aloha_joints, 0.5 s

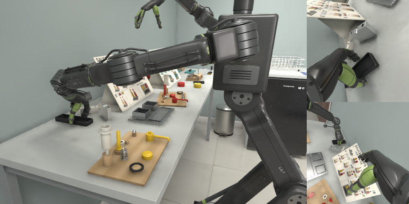R joints 126 59 -87 102 108 -82 14, 440 -221 413, 0 0 -100, 82 57 0, 96, tips 15 -12 123, 21 106 124, 4 106 125, -13 107 122, -28 104 102. L joints 76 20 -88 36 123 -58 -97, 653 135 21, 29 -2 -96, 6 100 0, 69, tips 15 -5 124, 23 -88 125, 7 -89 125, -10 -40 66, -21 -39 60. Torso joints 456. Base. Camera 90 856 372, 28 -91 -31, -96 -29 0
[1.324, 0.343, -1.543, 0.635, 2.149, -1.018, -1.698, 0.72, 0.015, -0.005, 0.124, 0.023, -0.088, 0.125, 0.007, -0.089, 0.125, -0.010, -0.040, 0.066, -0.021, -0.039, 0.060, 2.201, 1.024, -1.515, 1.782, 1.888, -1.435, 0.250, 1.00, 0.015, -0.012, 0.123, 0.021, 0.106, 0.124, 0.004, 0.106, 0.125, -0.013, 0.107, 0.122, -0.028, 0.104, 0.102, 0.456, 0.000, 0.000, 0.000]

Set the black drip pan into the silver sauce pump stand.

[1.319, 0.310, -1.526, 0.567, 2.154, -1.027, -1.743, 0.69, 0.015, -0.008, 0.124, 0.023, -0.088, 0.126, 0.007, -0.088, 0.125, -0.010, -0.040, 0.066, -0.020, -0.039, 0.059, 2.202, 1.024, -1.515, 1.782, 1.888, -1.435, 0.250, 1.00, 0.015, -0.012, 0.123, 0.021, 0.106, 0.124, 0.004, 0.106, 0.125, -0.013, 0.107, 0.122, -0.028, 0.104, 0.102, 0.456, 0.000, 0.000, 0.000]
